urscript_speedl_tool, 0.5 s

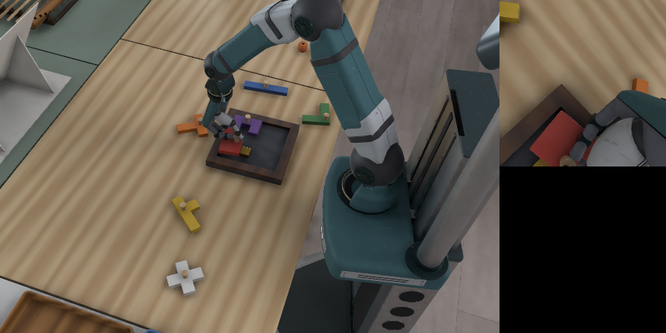R -5 1090 989, 60 79 -15, -76 62 18, 9, tips 22 15 126, 20 39 112, 5 40 64. Base. Camera 1151, 3 78 63, 100 -4 0

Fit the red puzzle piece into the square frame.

speedl(in_tool([0.005, 0.006, 0.007, -0.03, 0.10, 0.14]), a=5)
rq_move(255)
set_thumb([0.000, 0.000, 0.000])
set_index([0.000, 0.000, 0.000])
set_middle([0.000, 0.000, 0.000])
set_base([0.000, 0.000, 0.000])
